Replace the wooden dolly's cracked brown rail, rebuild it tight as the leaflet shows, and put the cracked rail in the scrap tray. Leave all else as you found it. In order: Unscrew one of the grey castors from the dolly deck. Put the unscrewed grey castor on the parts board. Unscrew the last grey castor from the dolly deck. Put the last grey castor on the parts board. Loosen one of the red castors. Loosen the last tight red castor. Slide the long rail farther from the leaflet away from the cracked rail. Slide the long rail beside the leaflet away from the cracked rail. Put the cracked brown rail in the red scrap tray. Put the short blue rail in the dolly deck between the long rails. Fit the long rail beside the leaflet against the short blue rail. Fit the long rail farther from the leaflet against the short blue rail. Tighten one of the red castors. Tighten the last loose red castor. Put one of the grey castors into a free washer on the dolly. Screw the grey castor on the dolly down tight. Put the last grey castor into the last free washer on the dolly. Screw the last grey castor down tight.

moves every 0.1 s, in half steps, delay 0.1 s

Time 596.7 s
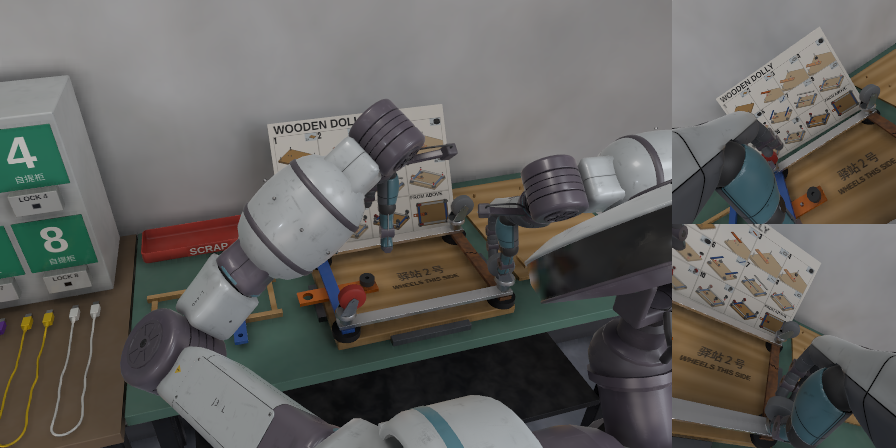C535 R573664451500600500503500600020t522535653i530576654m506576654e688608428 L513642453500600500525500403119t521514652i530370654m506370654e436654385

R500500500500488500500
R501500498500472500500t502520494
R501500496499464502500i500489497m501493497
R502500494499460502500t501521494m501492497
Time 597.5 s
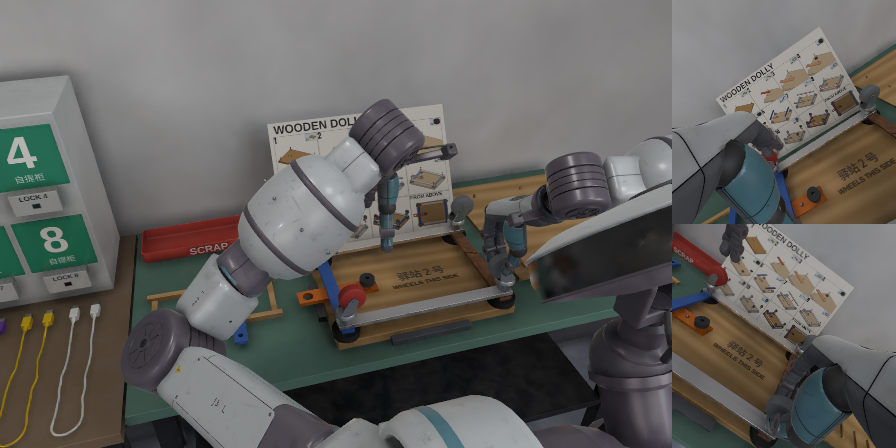C535 R573664450501600501463500593018t523537653i530575654m506575654e700612420 L513642453500600500525500403119t521514652i530370654m506370654e436654385

R503500497497460501500i499485495m500491497
R501502498497460501500e527504475
R503502499497460501500
R503500497499460502500
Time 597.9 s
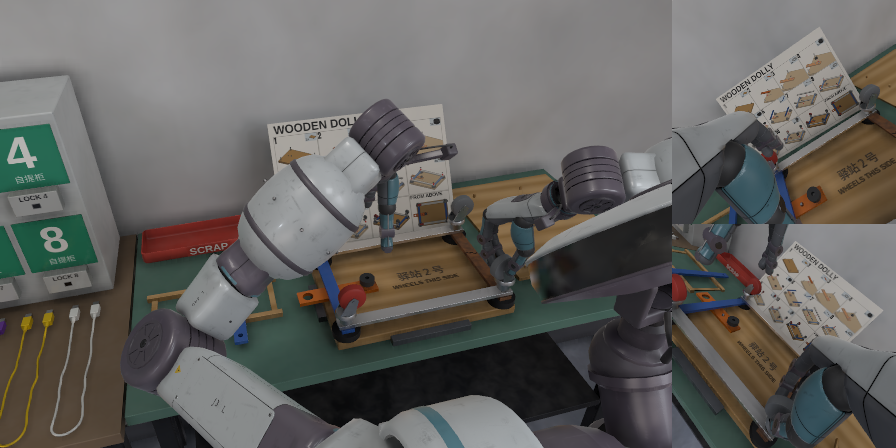C535 R573664449500600500439500579018t523536653i530575654m505574653e706613415 L513642454500600500525500403119t521514652i530370654m506370654e436653384

R505500497499460502500
R505500497498460499500
R505500497498460499500
R505500497498458499500
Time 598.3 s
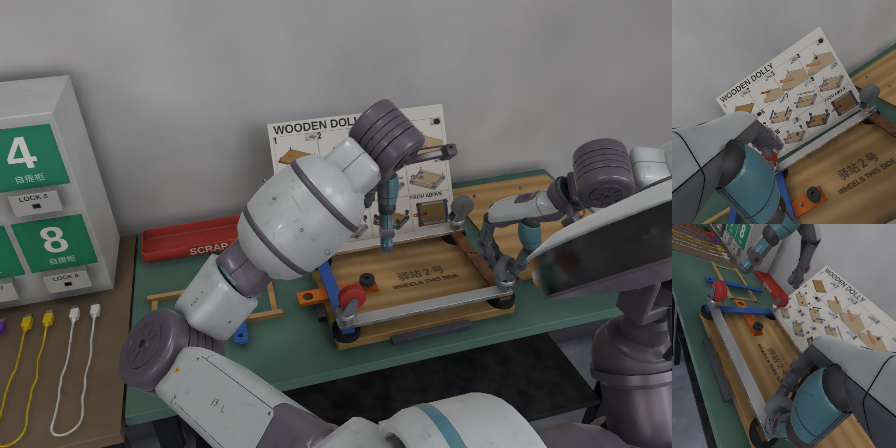C535 R574664448500600501419500558018t523537653i530575654m505574654e709615411 L513642453500600500525500403119t521514652i530370654m506370654e436653384

R504502499497460501500
R504502499498460499500t500526491e503502499
R504500499498460499500
R506500500498460499500
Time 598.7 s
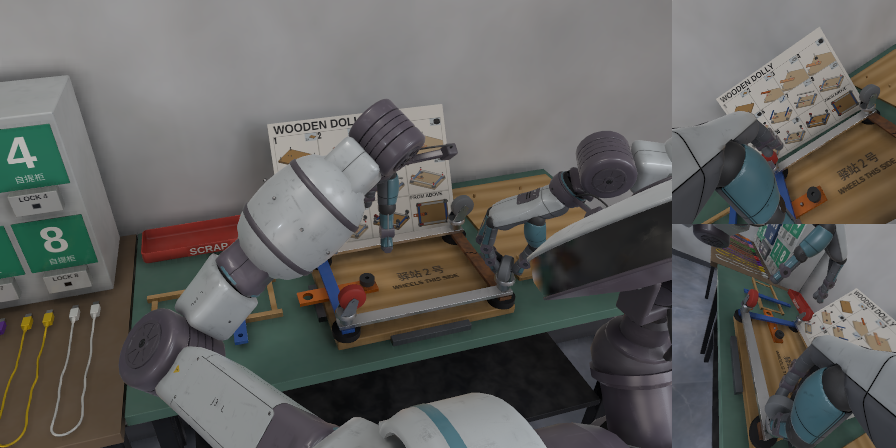C535 R575664447499600501406499533018t523537653i530575654m505574654e710616411 L513642453500600500525500403119t521514652i530370654m506370654e436654384

R506500502498460499500
R506500502499460497500
R506500502499460497500
R505502504499460497500e482502517
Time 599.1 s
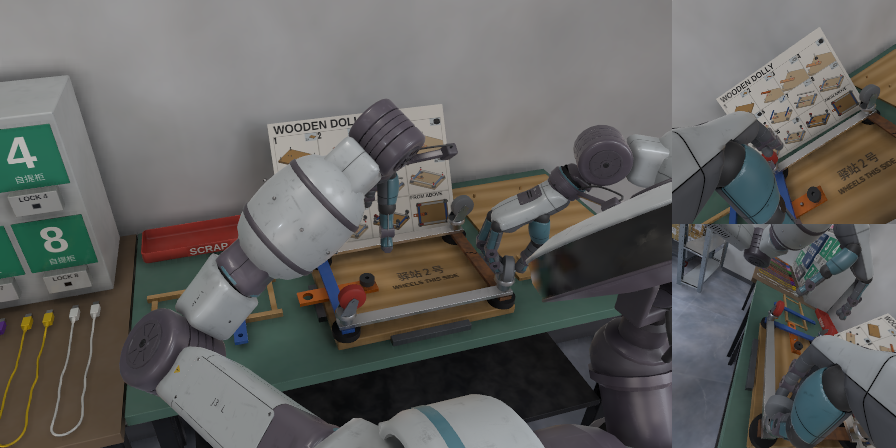C535 R576664447499600501400499505018t523537653i530575654m505574654e709618412 L513642453500600500525500403119t521514652i530370654m506370654e436654384

R507502504498460499500
R507502504499460497500t499526491
R507502504499460497500
R505502504499458497500
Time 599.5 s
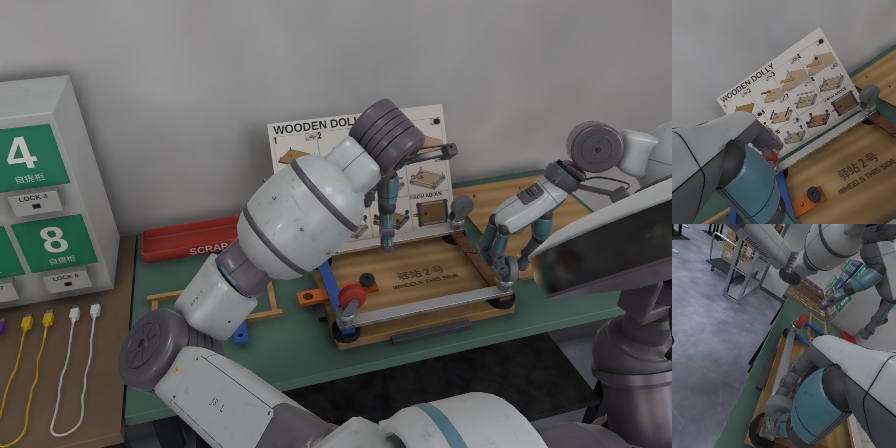C535 R577664447499600501403499477018t522537653i530575654m505575654e705620415 L513642453500600500525500403119t521514652i530370654m506370654e436653384

R505502506499458497500e470500528
R505500506499460496500
R505500506499460496500
R505500506499460496500
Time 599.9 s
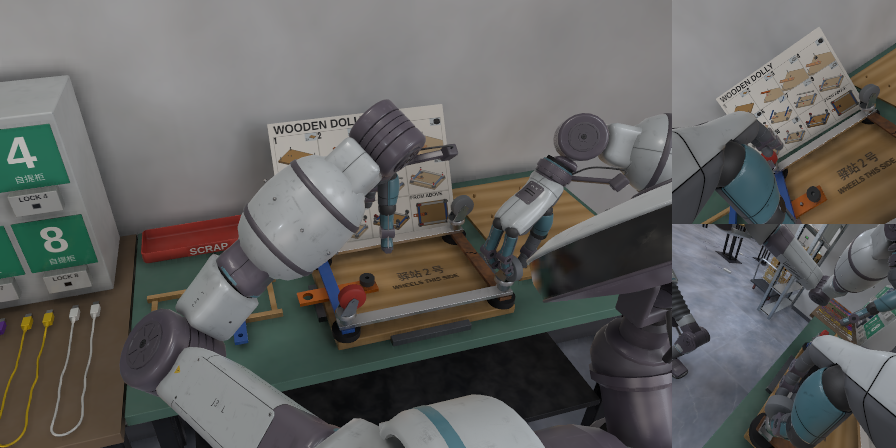C535 R578664447499600500412499453018t522537653i530575654m505575654e702620419 L513642453500600500525500403119t521514652i530370654m506370654e436654384

R505500506499460497500
R502500507501460498500e464498529
R502500507501460496500
R502500507501460496500
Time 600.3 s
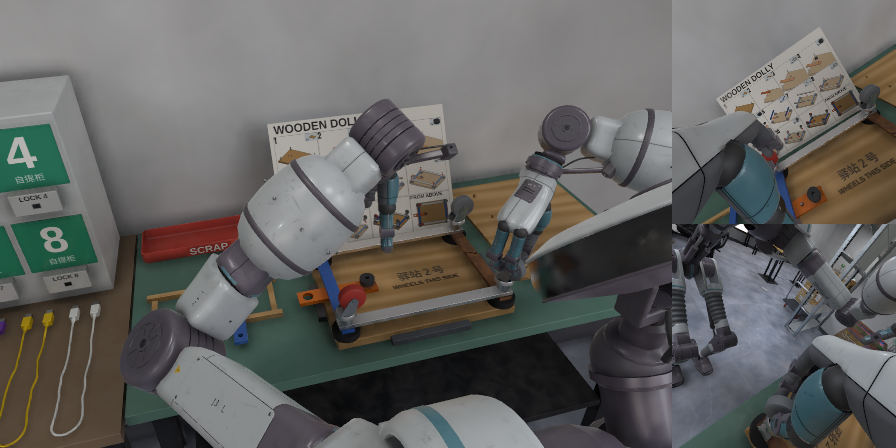C535 R579663448498600500431499428018t522537653i530575654m505575654e694621425 L513642453500600500525500403119t521514652i530370654m506370654e436654385

R500500506501460496500
R500500506501460496500e460498527
R500500506501460496500
R500500506501460496500
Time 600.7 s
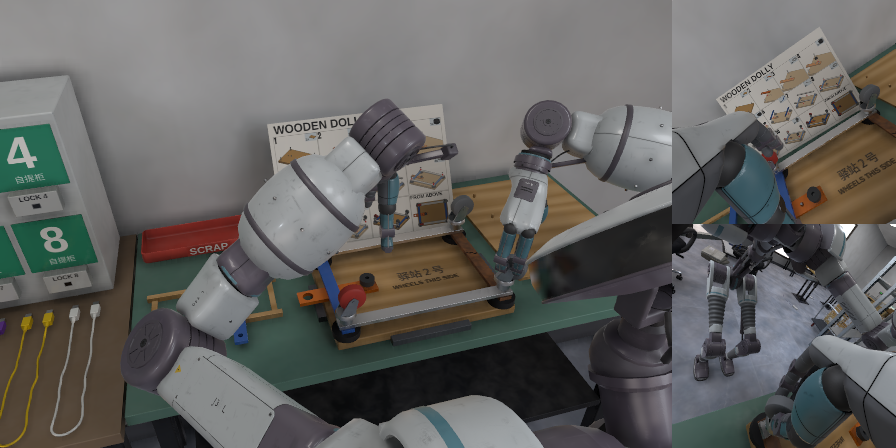C535 R580663449499600500454499411018t522537653i530575654m505575654e687622430 L513642453500600500525500403119t521514652i530370654m506370654e436654385

R500498506501458498500e459494523
R500498506501458498500
R498498506501460496500
R498500506503460497500
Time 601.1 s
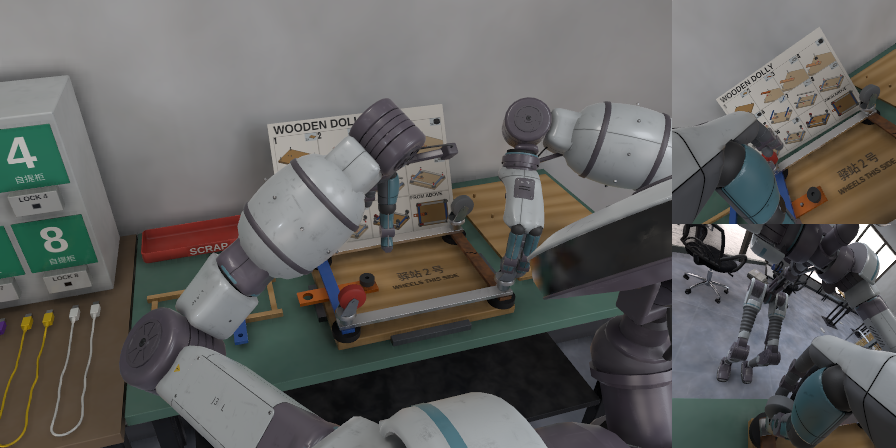C535 R580663450499600499481499402018t521537653i530575654m505575654e680622434 L513642454500600500525500403119t521514652i530370654m506370654e436653384

R499500504503470497500
hold
hold
Rt500523493i499486495
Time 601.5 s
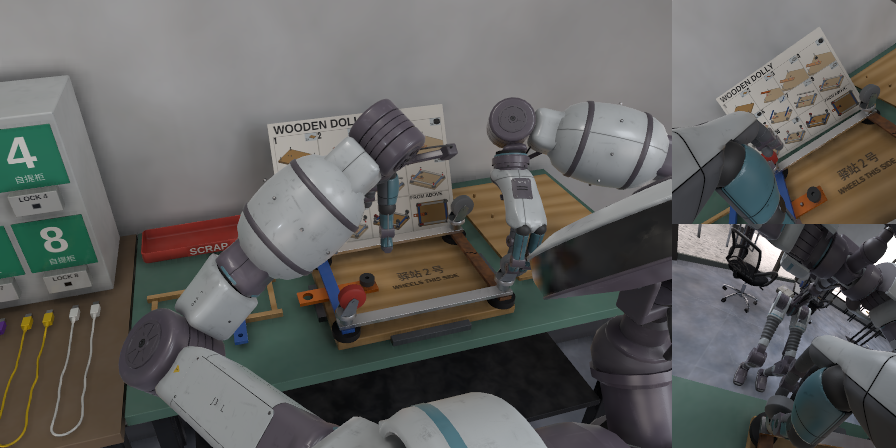C535 R580663450499600499497499400018t521537653i530575654m505575654e677622436 L513642454500600500525500403119t521514652i530370654m506370654e436653384

Rt500510497i500494498m501496498
Rt500499500i500501500m500501500
hold
Ri500501500
Rt500499500m500501500
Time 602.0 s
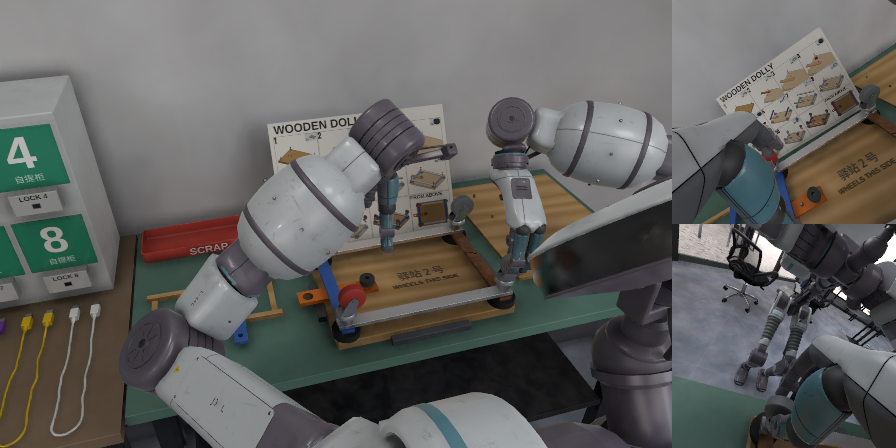C535 R580663450500600500497500400021t522535653i530577654m505576654e677622436 L513642453500600500525500403119t521514652i530370654m506370654e436653384

Ri500501500m500502500
Rt500495500i500506500m500508500
Rt500491500i500511500m500512500
R500500500t500489500i500514500m500513500
Rt500489500i500512500m500512500
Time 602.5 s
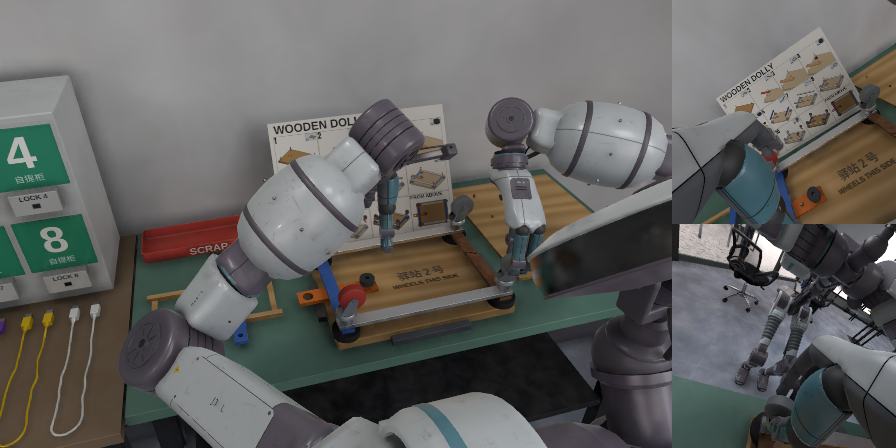C535 R580663451500600500497500400032t522531653i530583654m505583654e676622436 L513642453500600500525500403119t521514652i530370654m506370654e436653384

Rt500489500i500511500m501511500
Rt500489500i500510500m501511500
Rt500493500
hold
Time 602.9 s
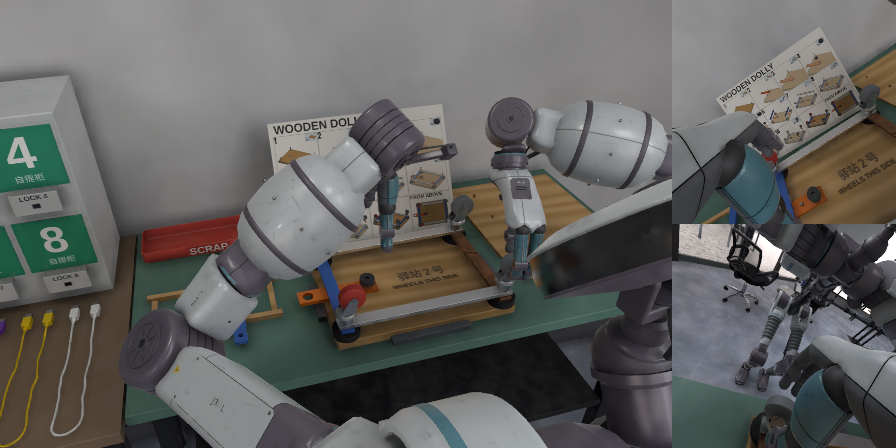C535 R580663450500600500497500400063t521516653i530599654m506600654e676622436 L513642453500600500525500403119t521514652i530370654m506370654e436653384

hold
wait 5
R497502501
R492504504
R492504504500532500500e519496491
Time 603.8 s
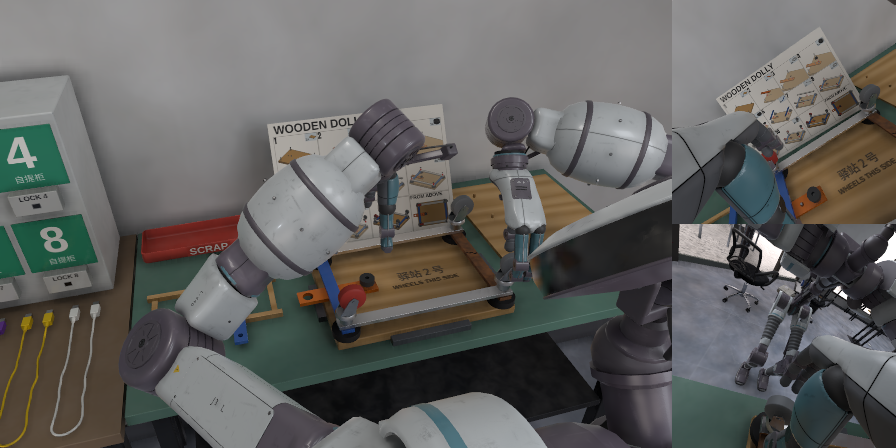C535 R580663451500600500497500400067t521514653i530601654m506602654e676622436 L513642453500600500525500403119t521514652i530370654m506370654e436653384

R496502501500574500500
R504500501499602502500e589496448
R504496501501610503500
R504496501501612503500e599494430
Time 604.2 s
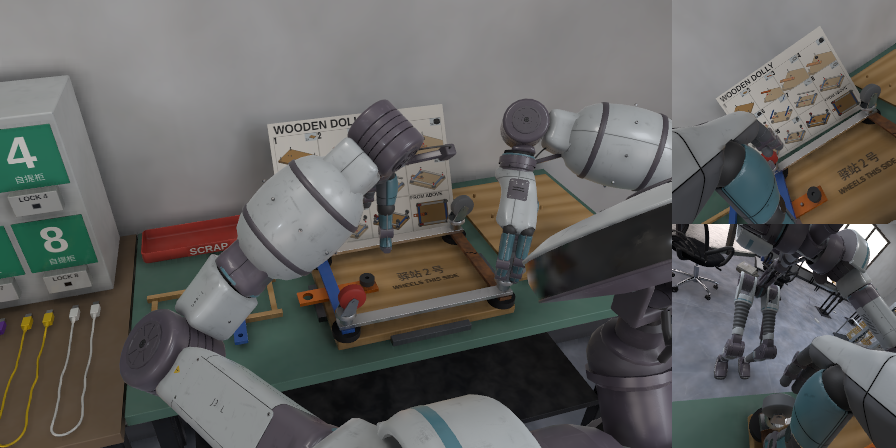C535 R579664451502600500457501410067t521514653i530602654m506602654e685622432 L513642454500600500525500403119t521514652i530370654m506370654e436654384

R500500500501612504500e594492427
R500500500501606504500
R500498500501600504500
R503498499501592504500e558486443
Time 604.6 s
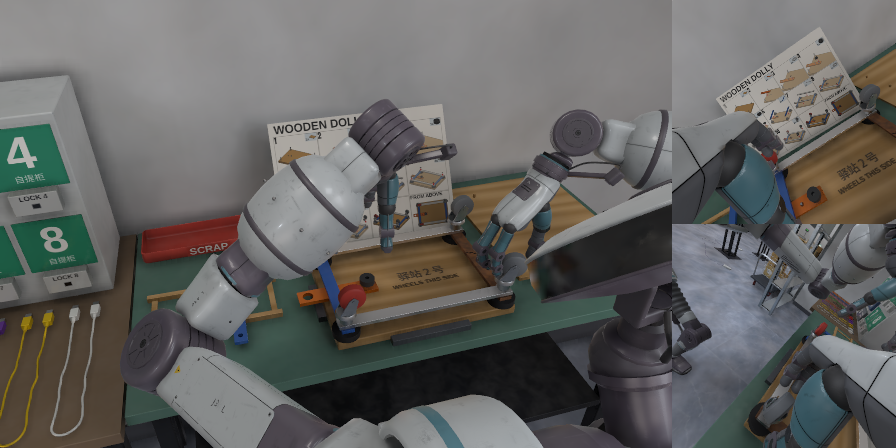C535 R579664451502600500403502474068t521514653i530602654m506602654e705619416 L513642454500600500525500403119t521514652i530370654m506370654e436654384

R501498498503584505500
R499498497503580503500
R499500497501578503500
R498498499501576503500e510486488
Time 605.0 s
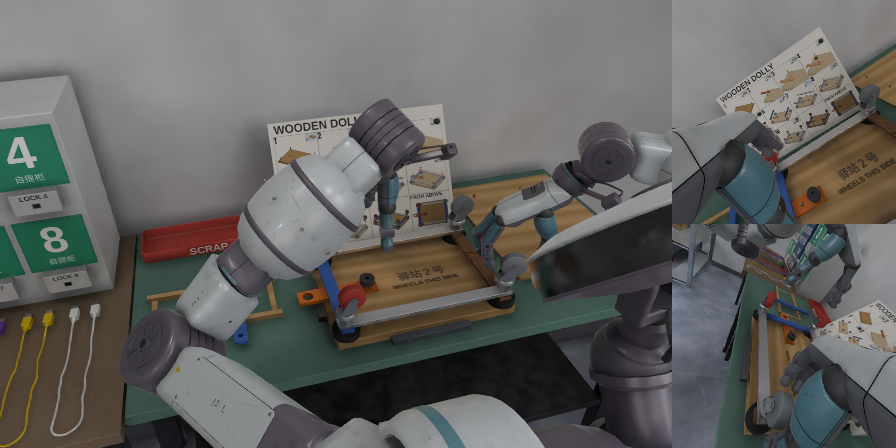C535 R579664451501600499406501533068t521514653i530602654m506602654e712617409 L513642453500600500525500403119t521514652i530370654m506370654e436654384

R500498500502576501500
R500498500502580501500
R498500499503584499500
R497500501503588499500
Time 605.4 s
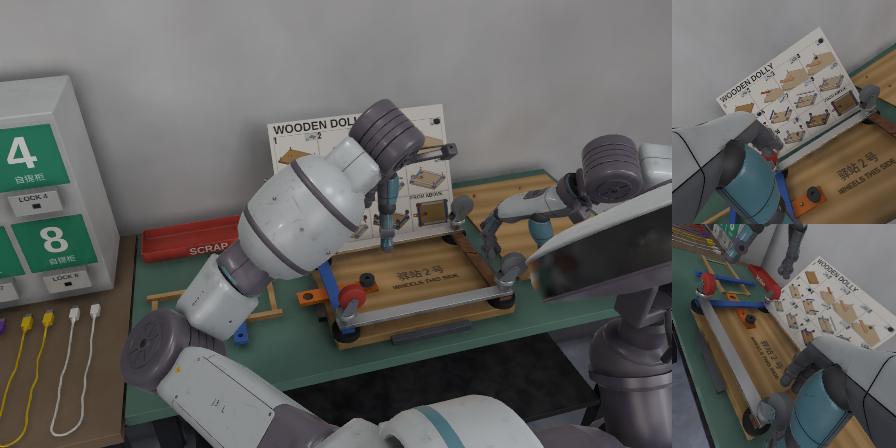C535 R579664451499600499437501578068t521514653i530602654m506602654e709614411 L513642453500600500525500403119t521514652i530370654m506370654e436654384

R497498501503594499500
R498498499503596499500
R498498499503568497500
R498498499503532497500
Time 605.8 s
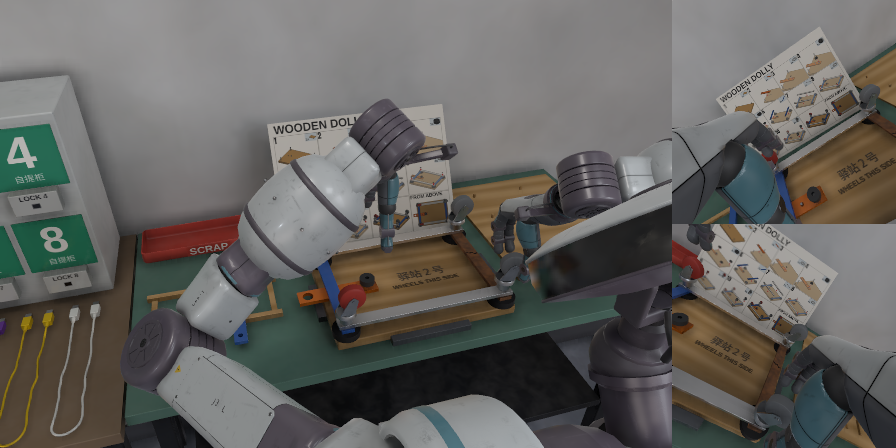C535 R579664451498600499489501599068t521514653i530602654m506602654e699612420 L513642453500600500525500403119t521514652i530370654m506370654e436654384

hold
hold
hold
hold
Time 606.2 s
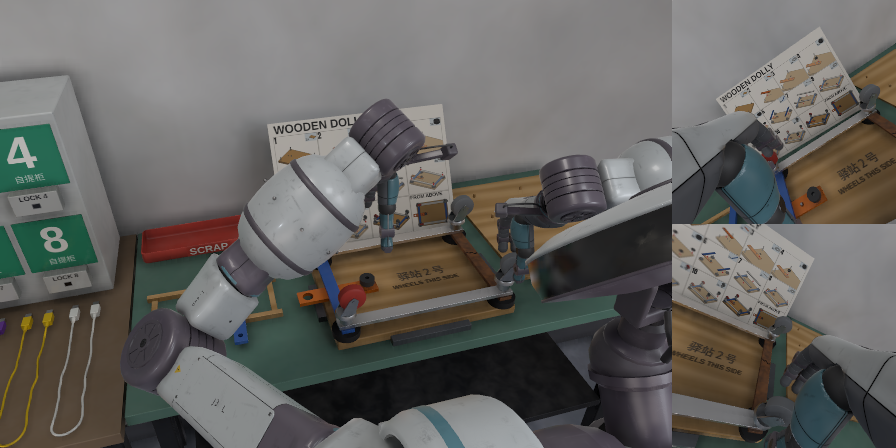C535 R579664451499600500503500600068t521514653i530602654m506602654e695611424 L513642453500600500525500403119t521514652i530370654m506370654e436654384

hold
hold
R500498500
hold
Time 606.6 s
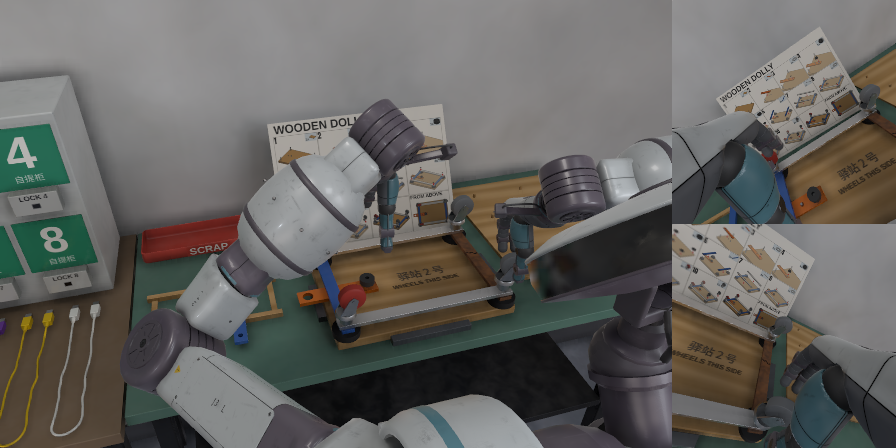C535 R579664451500600500503500600068t521514653i530602654m506602654e694611424 L513642453500600500525500403119t521514652i530370654m506370654e436654384

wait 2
Rt500504500i500497500m500498500
Rt500507500i500495500m500495500
hold
Ri500495500m500495500
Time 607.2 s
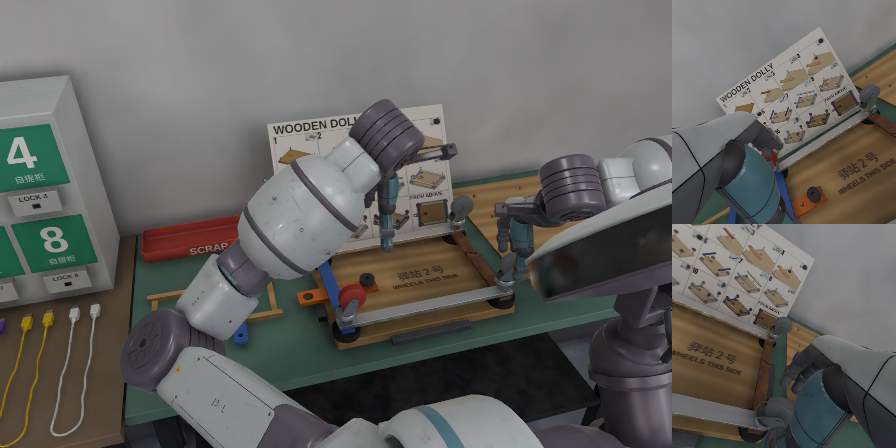C535 R579664451500600500503500600063t522517653i530599654m506600654e694611424 L513642453500600500525500403119t521514652i530370654m506370654e436654384

Rt500503500i500495500m500496500
Rt500503500i500495500m500496500
Rt500503500i500495500m500496500
Rt500503500i500496500m500496500
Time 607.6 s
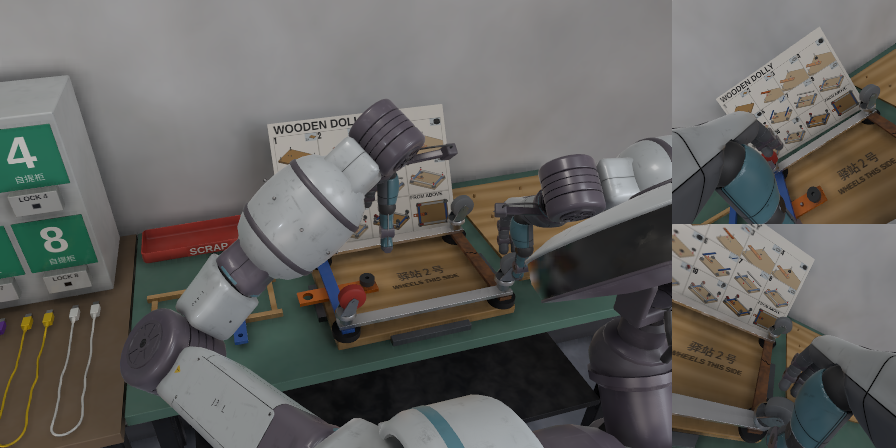C535 R579664451500600500503500600051t522522653i530592654m506594654e694611424 L513642453500600500525500403119t521514652i530370654m506370654e436654384

Rt500504500i500496500m500496500
Ri500496500m500496500
Rt500504500i500496500m499496500
Rt500504500i500496500m499496500
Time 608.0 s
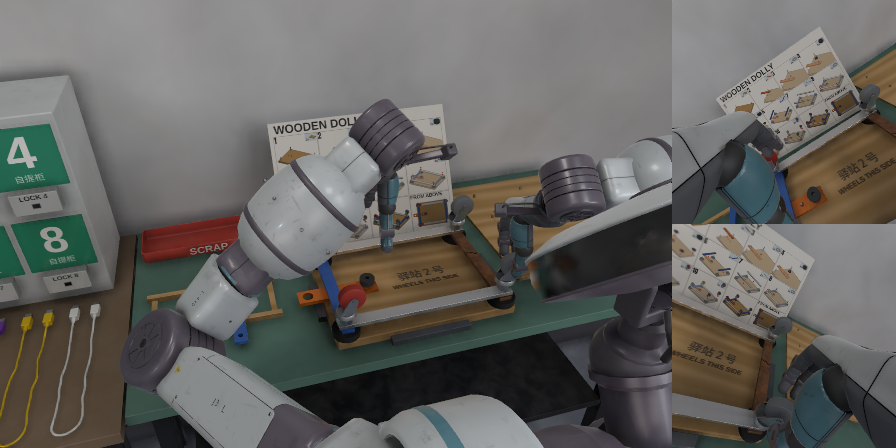C535 R579664451500600500503500600042t522526653i530587654m506589654e694611424 L513642453500600500525500403119t521514652i530370654m506370654e436654384

Rt500504500i500496500m500496500
Rt500504500i500496500m500496500
Rt500504500i500496500m500496500
Rt499504500i500496500m500496500
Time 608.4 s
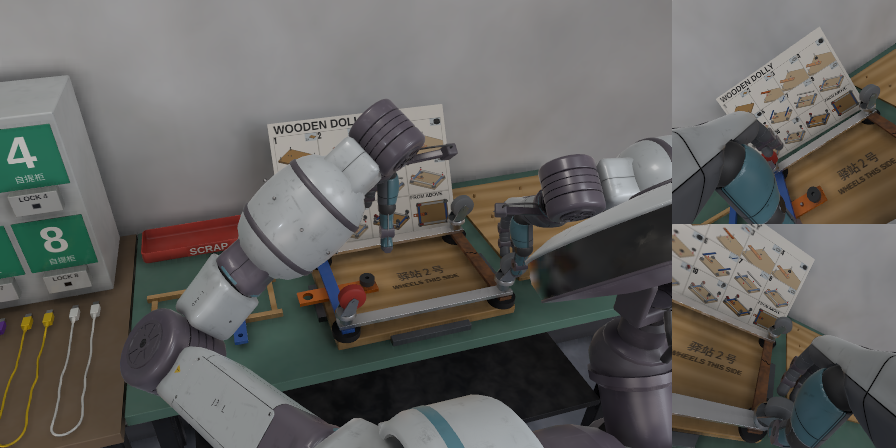C535 R579664451500600500503500600034t522530653i530583654m506585654e694611424 L513642453500600500525500403119t521514652i530370654m506370654e436654384

Rt499504500i500496500m500496500
Rt500504500i500496500m500496500
Rt500499500i500496500m500496500
Ri500496500m500496500
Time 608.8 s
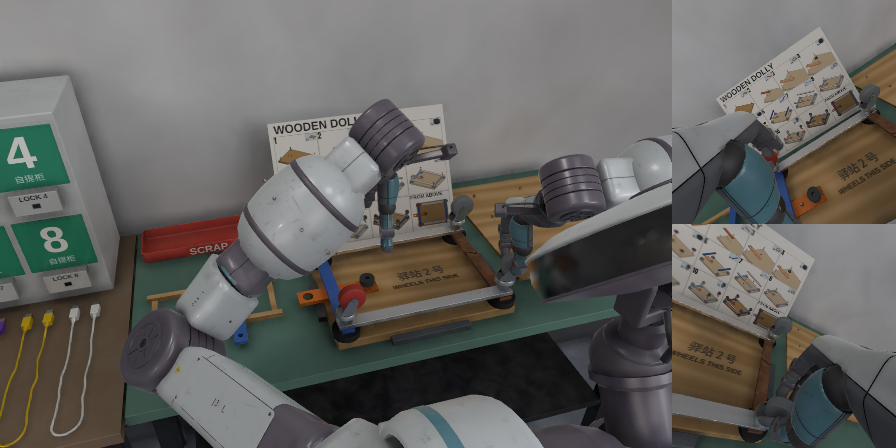C535 R579664451500600500503500600025t521533653i530578654m506579654e694611424 L513642453500600500525500403119t521514652i530370654m506370654e436654384

Ri499500500m500496500
Ri500501500m500496500
Rm500496500
Rt500502500i500499500m500501500
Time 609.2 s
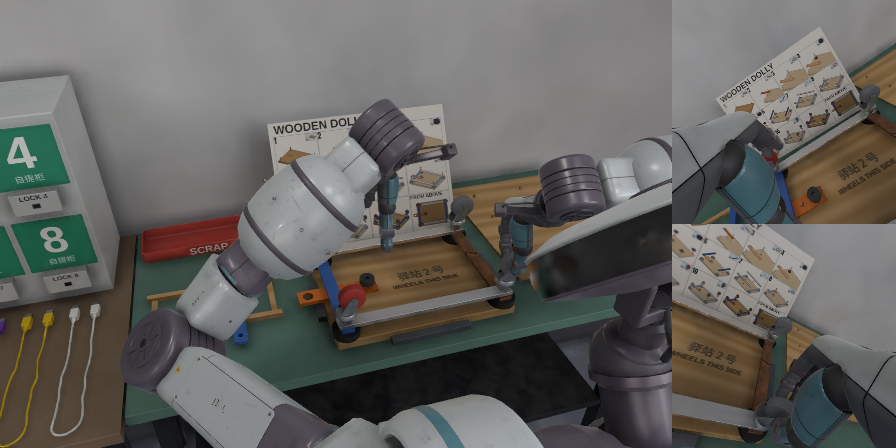C535 R579663451500600500503500600024t521532653i530578655m506575654e694611424 L513642454500600500525500403119t521514652i530370654m506370654e436654384

Rt500508499i500495499m500499499
hold
Rt500508499i500495499m500497500
R499502502500494500500t501508498i500495498m500497499e504494495
R499502504498480499500t501509498i500494498m500496499
